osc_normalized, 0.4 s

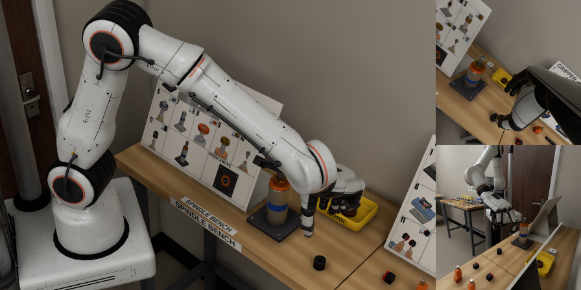R 550 -159 143, 3 5 -100, 80 60 6, 68, tips 21 19 177, 33 109 178, 9 109 178, -14 57 94, -30 56 84. Base. Camera 23 -1036 1078, 25 76 -60, 95 -31 1

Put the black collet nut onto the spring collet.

[0.037, -0.122, -0.438, -0.012, 0.007, -0.009, 0.38, 0.000, 0.079, 0.000, 0.000, -0.049, 0.001, 0.000, -0.048, 0.000, 0.000, 0.000, 0.000, 0.000, 0.000, 0.000, 0.000, 0.000, 0.000]
